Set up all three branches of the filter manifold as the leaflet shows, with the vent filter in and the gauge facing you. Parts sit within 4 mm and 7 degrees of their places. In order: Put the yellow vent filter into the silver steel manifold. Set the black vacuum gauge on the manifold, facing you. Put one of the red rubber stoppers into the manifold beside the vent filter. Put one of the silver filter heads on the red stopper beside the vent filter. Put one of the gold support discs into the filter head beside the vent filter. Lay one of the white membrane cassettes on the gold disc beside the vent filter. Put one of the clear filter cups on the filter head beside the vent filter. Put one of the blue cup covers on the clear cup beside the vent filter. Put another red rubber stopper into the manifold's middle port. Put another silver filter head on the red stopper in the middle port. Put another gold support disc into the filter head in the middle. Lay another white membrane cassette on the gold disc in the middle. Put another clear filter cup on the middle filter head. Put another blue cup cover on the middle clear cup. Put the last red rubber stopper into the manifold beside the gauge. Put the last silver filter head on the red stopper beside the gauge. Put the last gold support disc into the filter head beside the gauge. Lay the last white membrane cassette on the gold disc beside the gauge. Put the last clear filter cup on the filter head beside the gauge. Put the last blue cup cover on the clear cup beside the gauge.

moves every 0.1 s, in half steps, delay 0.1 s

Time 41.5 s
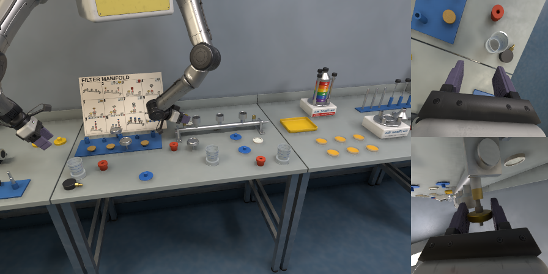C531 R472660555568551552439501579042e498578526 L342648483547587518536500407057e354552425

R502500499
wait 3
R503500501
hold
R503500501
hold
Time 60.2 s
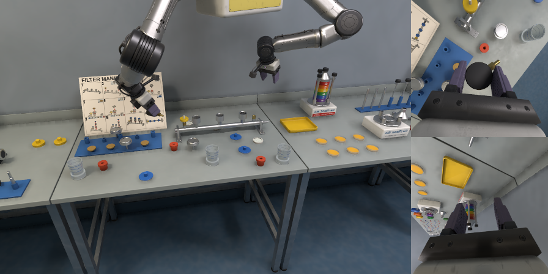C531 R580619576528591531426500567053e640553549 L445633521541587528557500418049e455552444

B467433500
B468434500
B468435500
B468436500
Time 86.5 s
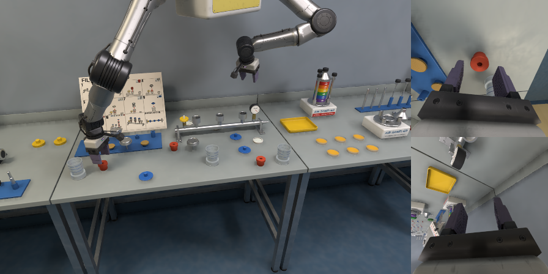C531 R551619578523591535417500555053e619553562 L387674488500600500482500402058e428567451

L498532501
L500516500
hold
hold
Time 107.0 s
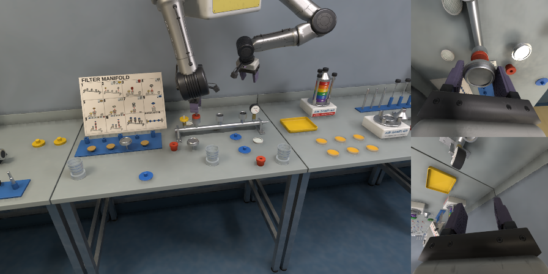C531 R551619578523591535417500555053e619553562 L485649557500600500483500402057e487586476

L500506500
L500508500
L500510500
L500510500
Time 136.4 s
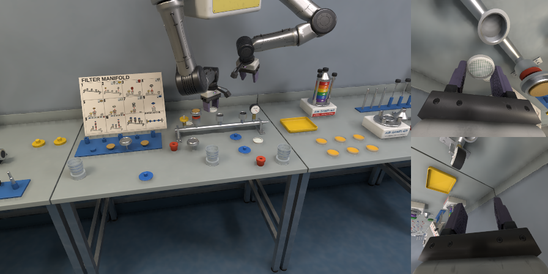C531 R551619578523591535417500555053e619553562 L503656575500600500427500432049e484592498

L470466486
L470470478
L467474473
L465478474
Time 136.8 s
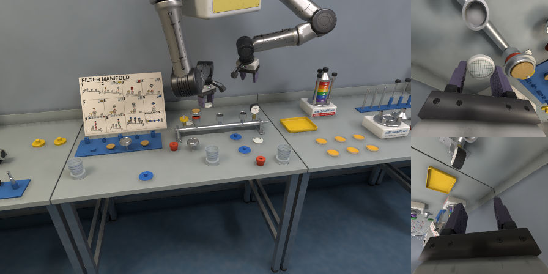C531 R551619578523591535417500555053e619553562 L496649572500600500427500432049e481592493

L466482472
L468486468
L469496465
L467502466
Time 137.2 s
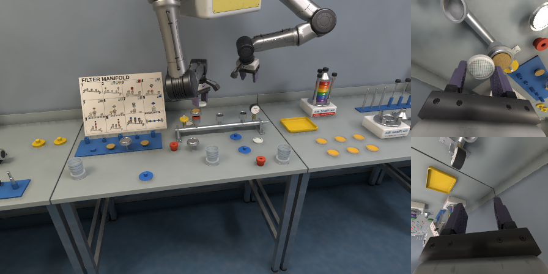C531 R551619578523591535417500555053e619553562 L489645565500600500427500432049e476591486

L471506468
L478510471
L487512482e482498485
L493512493
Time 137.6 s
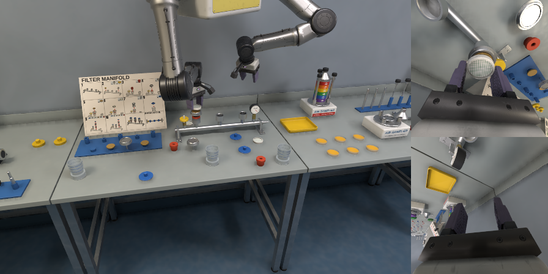C531 R551619578523591535417500555053e619553562 L484647558500600500427500432049e472589479

L497508499
L500504500
hold
hold
hold
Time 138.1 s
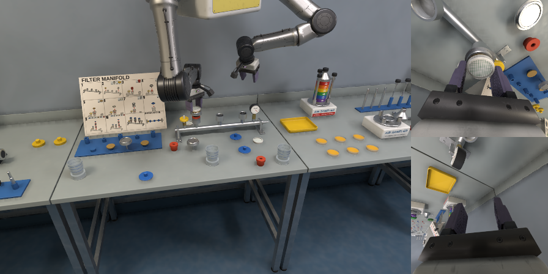C531 R551619578523591535417500555053e619553562 L483648558500600500427500432049e470590478

L503500501
L504502500
L506502499
L504502500
L501502502
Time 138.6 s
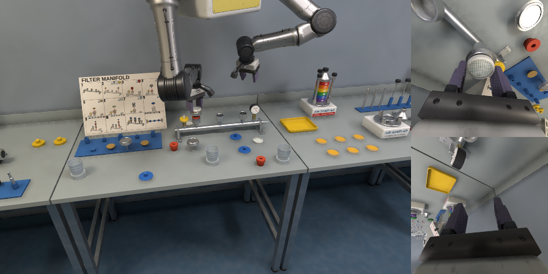C531 R551619578523591535417500555053e619553562 L484649558500600500427500432049e471590478

L498504501
L500504500
L500504500
hold
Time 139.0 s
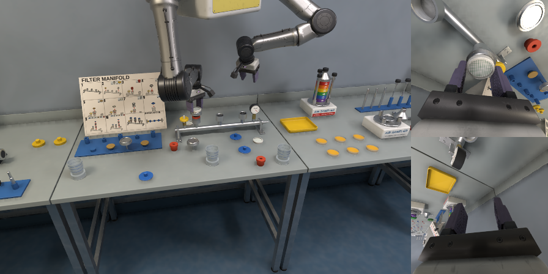C531 R551619578523591535417500555053e619553562 L484649558500600500427500432049e471590479

L499502498
hold
hold
L500502500
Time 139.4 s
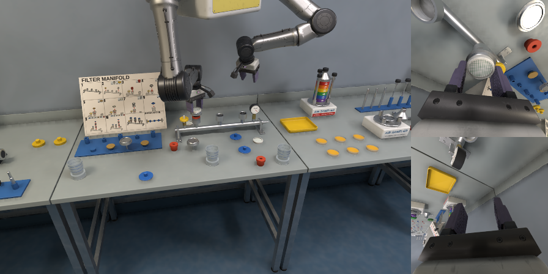C531 R551619578523591535417500555053e619553562 L484650558500600500427500432049e471590479

hold
L500502500
L500502500
hold
L500500500
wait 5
L500500500500500500515
L500500500500500500513
hold
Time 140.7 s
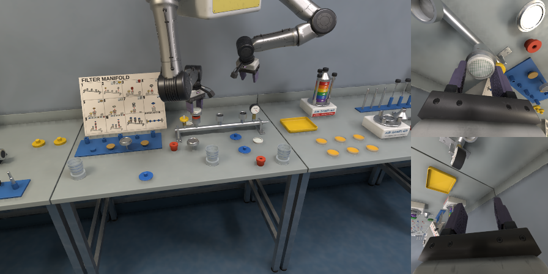C531 R551619578523591535417500555053e619553562 L484650558500600500427500432049e471590479

hold
hold
hold
hold
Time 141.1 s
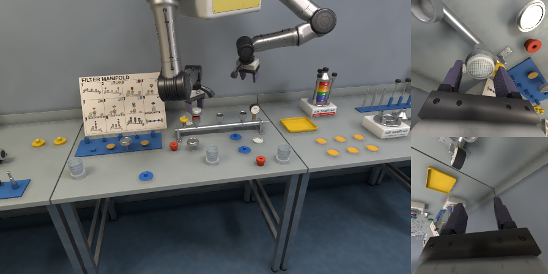C531 R551619578523591535417500555053e619553562 L484650558500600500427500432062e471590479

hold
L500484500
L499468498
L485462488500496500500
L465462474499492503500
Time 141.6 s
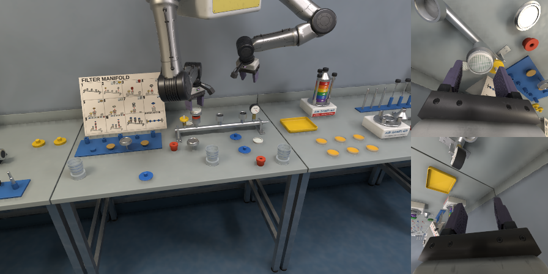C531 R551619578523591535417500555053e619553562 L483645558500600500427500431062e471589478

L447468460499488503500
L437480452500484500500
L429490450500484500500
L426496449500484500500
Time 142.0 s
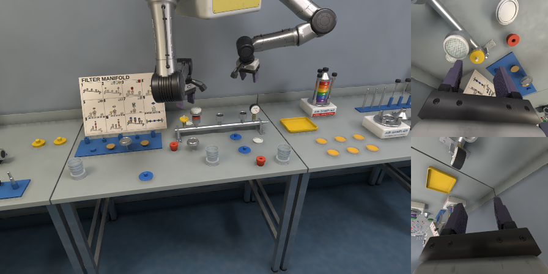C531 R551619578523591535417500555053e619553562 L471639549499600500435499424062e467586469

L424502448500484500500e456472452
L423506444500484500500
L421508443500484500500
L423508444500486500518
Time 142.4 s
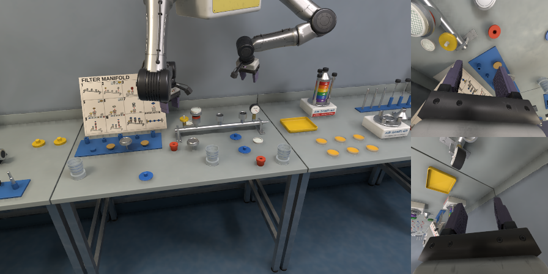C531 R551619578523591535417500555053e619553562 L454640537500600500444500417062e458580458

L424508446498486501500
L422508445498486501500
L423508447500486500500
L424508446500486500500
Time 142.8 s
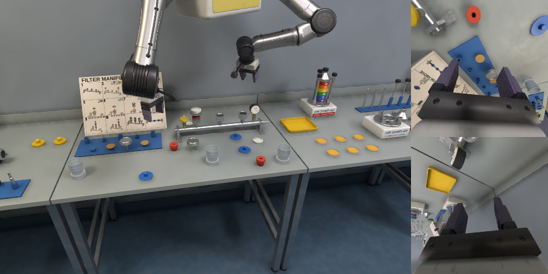C531 R551619578523591535417500555053e619553562 L437642525500600499454499411080e450572449

L426508444500486500500
L425508443500486500500e463462471
L425506443501486502500
L426506444501484502500
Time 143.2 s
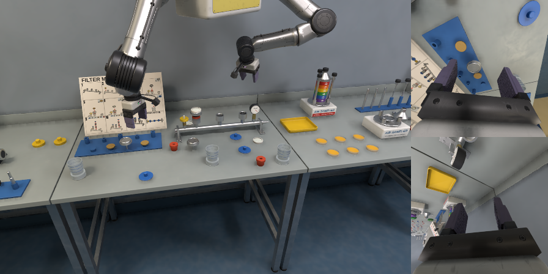C531 R551619578523591535417500555053e619553562 L421644513500600499464499407080e442564442

L427508446500484500500
L426508449498486501500
L425508447498486501500
L425510447500488500500
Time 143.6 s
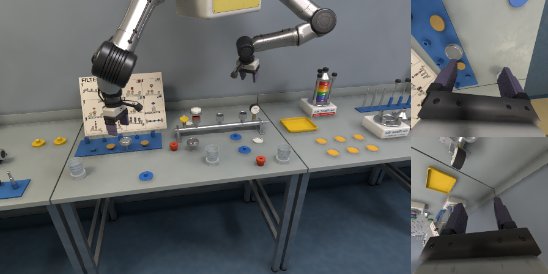C531 R551619578523591535417500555053e619553562 L404645501499600499475499403080e436558438

L424516448500490500500
L423520451500492500500
L422526454500494500500
L422530457
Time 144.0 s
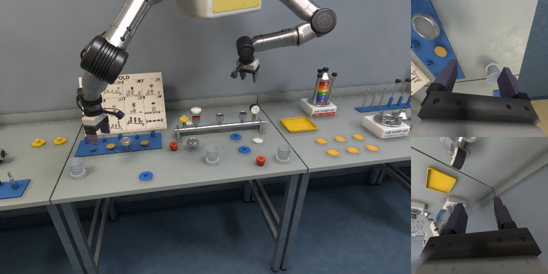C531 R551619578523591535417500555053e619553562 L388649490500600500482500402080e430555438

L421532459
L424532460
L434538465
L450548472
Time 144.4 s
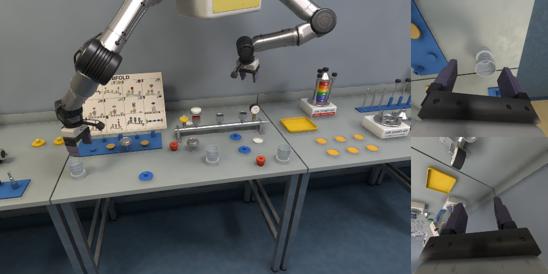C531 R551619578523591535417500555053e619553562 L371656481500600500482500402080e424557444

L470558481
L484562489
L493552497
L499536503
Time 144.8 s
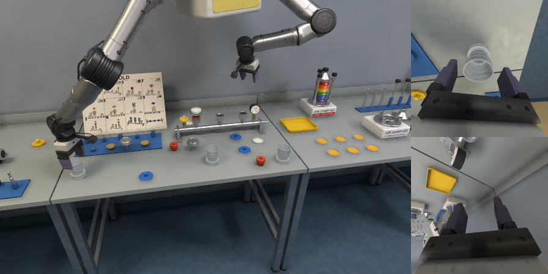C531 R551619578523591535417500555053e619553562 L364669477500600500483500402080e420566455

L501518502
hold
hold
L500500500
L500500500500500500460
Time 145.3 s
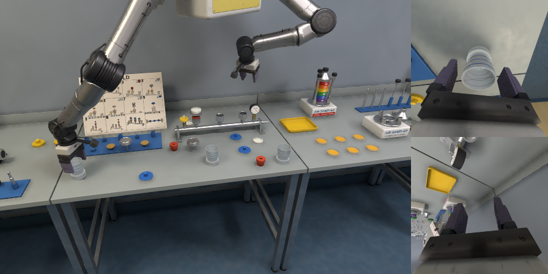C531 R551619578523591535417500555053e619553562 L364672477500600499482499402080e420569460

L500500500500500500460
L500500500500500500460
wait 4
L500500500500500500460
L500500500500500500460
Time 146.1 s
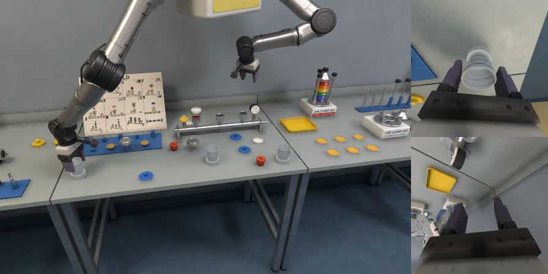C531 R551619578523591535417500555053e619553562 L364672477500600499482499402059e420569460

L500500500500500500490
L500500500500500500490
L500500500500500500490
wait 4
L500484500
L500466500
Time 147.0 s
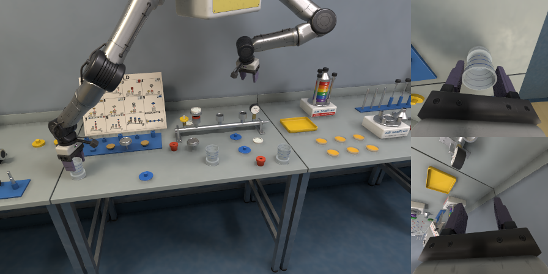C531 R551619578523591535417500555053e619553562 L364672477500600499482499402056e420569460

L503448501
L510436508
L527440517500500500500
L545450527
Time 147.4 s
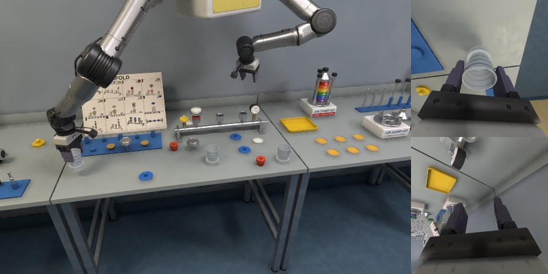C531 R551619578523591535417500555053e619553562 L366660478499600499482499402056e421562451

L562464537
L571474543
L575480546
L576480547
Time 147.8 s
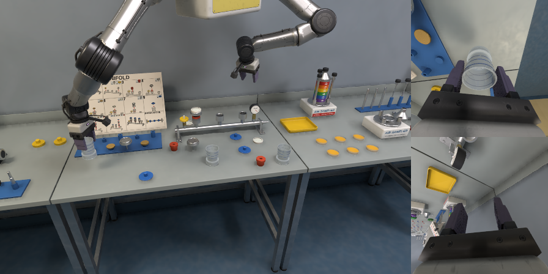C531 R551619578523591535417500555053e619553562 L380652486499600499482499402056e425556442

L576478547
L579478548
L578478546
L576478547
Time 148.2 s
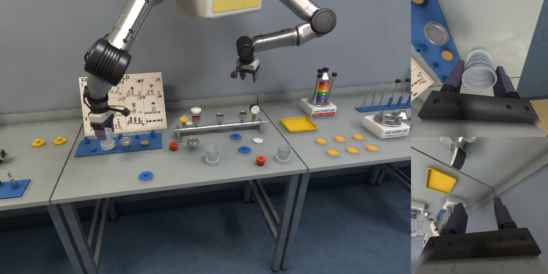C531 R551619578523591535417500555053e619553562 L397647497499600499482499402056e432556439

L576480547
L577478549
L578480546
L578482546
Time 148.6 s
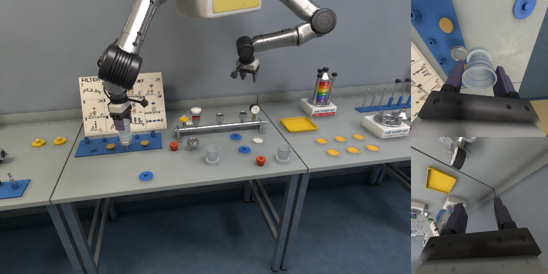C531 R551619578523591535417500555053e619553562 L413642507499600499482499402056e440560439

L574484548
L572484552e533530520
L572484552
L575484553
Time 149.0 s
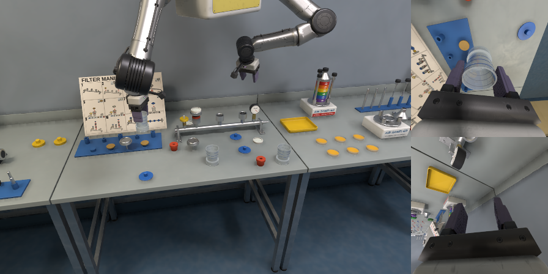C531 R551619578523591535417500555053e619553562 L430639518499600499482499402056e448566442

L577486556
L577486556
L575484553
L575484553
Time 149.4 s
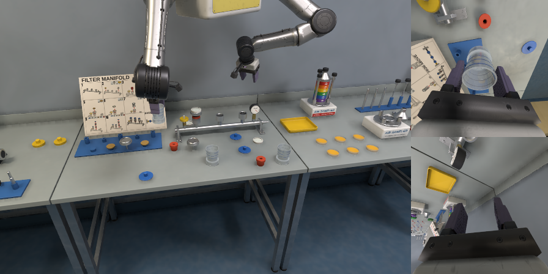C531 R551619578523591535417500555053e619553562 L446635530499600499482499402056e458574449

L572484552
L572484552e543526544
L572486552
L572488552
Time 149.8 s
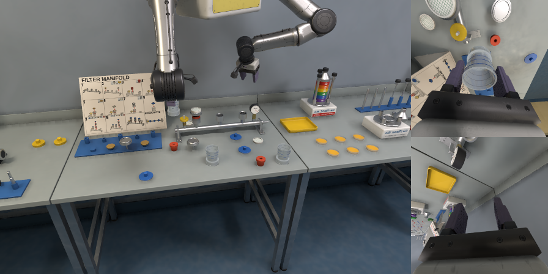C531 R551619578523591535417500555053e619553562 L462632541499600499482499402056e469581459

L574490551
L573494549
L568500545
L556508538e531508535
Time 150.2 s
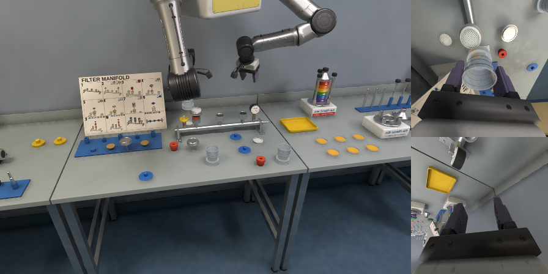C531 R551619578523591535417500555053e619553562 L478630552499600499483499402056e480585470

L535514523
L517518508
L506512501
hold
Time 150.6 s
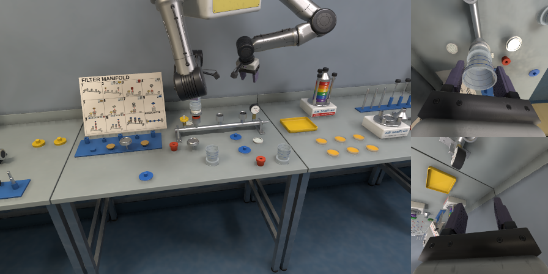C531 R551619578523591535417500555053e619553562 L485633557499600499482499402056e485586475

L500500500
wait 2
L502502499
L501504497
L501506497
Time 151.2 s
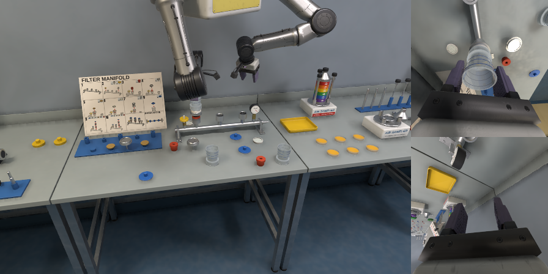C531 R551619578523591535417500555053e619553562 L485634557500600499482499402056e485586475

L501508497
L500508500
L500506500
L500504500
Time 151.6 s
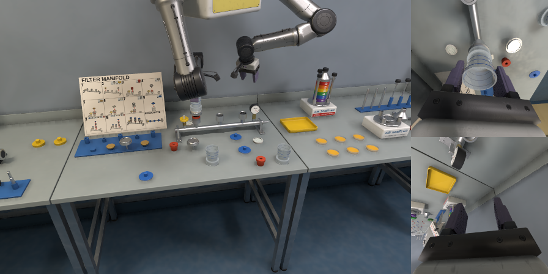C531 R551619578523591535417500555053e619553562 L486635556499600499482499402056e485586475

L502504499
L500506500
L500506500
L500504500
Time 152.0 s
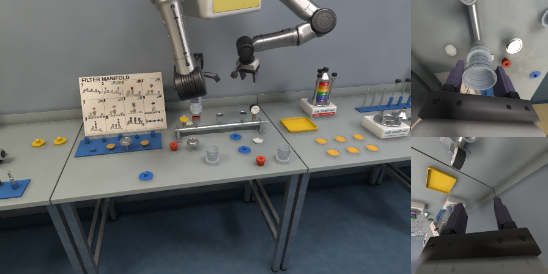C531 R551619578523591535417500555053e619553562 L486636556499600499482499402056e485586475

L502504499
L502504499
L500504500
L500506500
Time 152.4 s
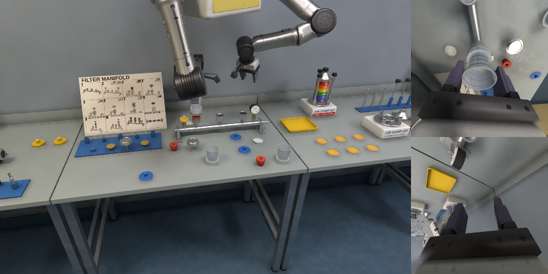C531 R551619578523591535417500555053e619553562 L486637556499600499482499402056e485586475

L500506500
L502506499
L500506500
L499508498
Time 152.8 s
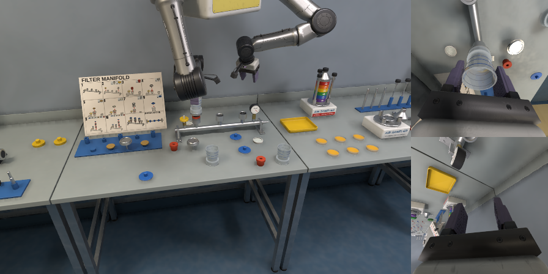C531 R551619578523591535417500555053e619553562 L486638556499600500483500402056e485586475

hold
L499506498
hold
L500500500500500500500
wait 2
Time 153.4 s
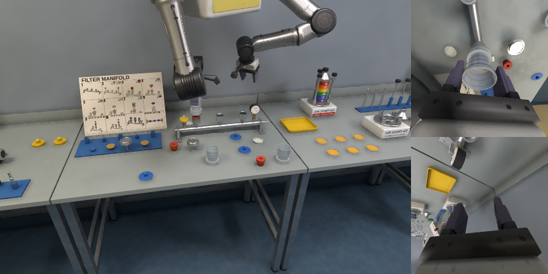C531 R551619578523591535417500555053e619553562 L485639556500600500482500402056e485586475

hold
hold
hold
L499500498500500500516
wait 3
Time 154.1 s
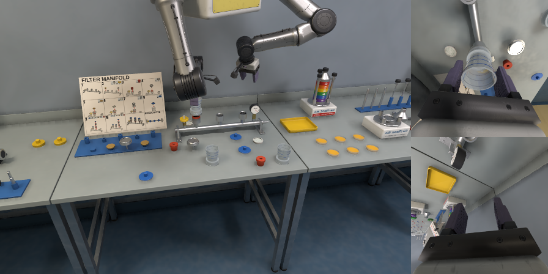C531 R551619578523591535417500555053e619553562 L485639556500600500482500402065e485586475

hold
hold
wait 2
L501484502
L500468500
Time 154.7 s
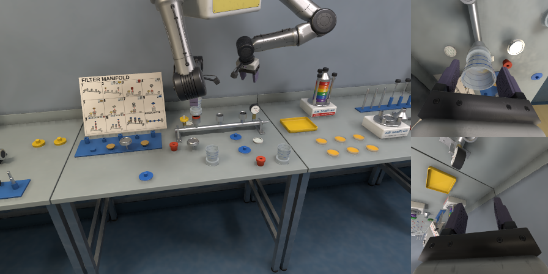C531 R551619578523591535417500555053e619553562 L485639556500600500482500402072e485586475

L492460491498500501500
L480460479
L464468464
L454482451
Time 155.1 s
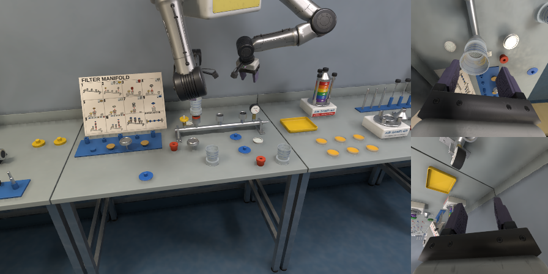C531 R551619578523591535417500555053e619553562 L483630553499600499482499402072e485585472

L446496442e458480443
L446508439
L449516435
L455522431
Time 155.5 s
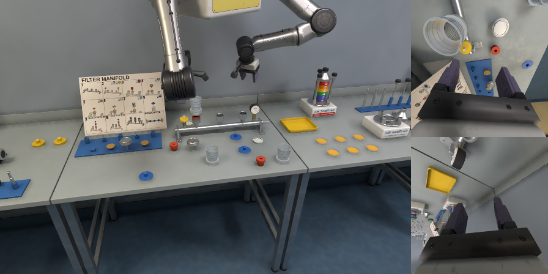C531 R551619578523591535417500555053e619553562 L471630541499600499482499402072e477580461

L459530429
L463534429500500500464e459458441
L462536427
L461536428
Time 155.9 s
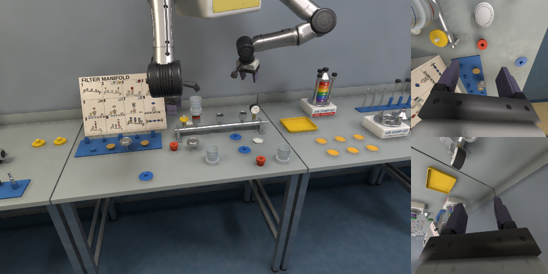C531 R551619578523591535417500555053e619553562 L462637525500600499482499402072e469572447

L461538428
L462538430
L463540429
L466540429e466464472
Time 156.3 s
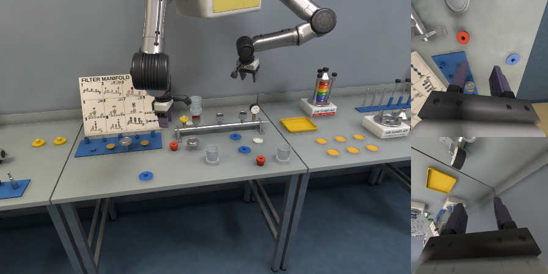C531 R551619578523591535417500555053e619553562 L453645509499600499482499402040e461563438

L467538427
L467536427
L464536426
L463538429
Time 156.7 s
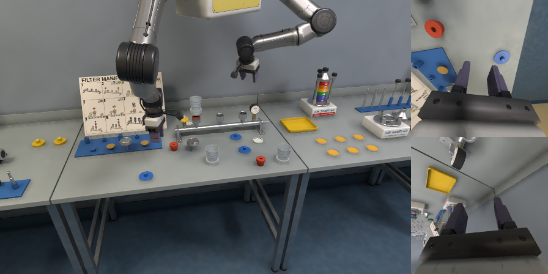C531 R551619578523591535417500555053e619553562 L446654493499600499482499402036e454555432

L465542435
L469548442
L473560453
L476568465e486528523
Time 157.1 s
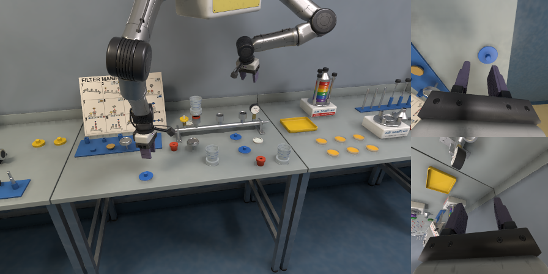C531 R551619578523591535417500555053e619553562 L439664479499600499482499402036e449552431

L483572475
L487568482
L495554491
L500536500
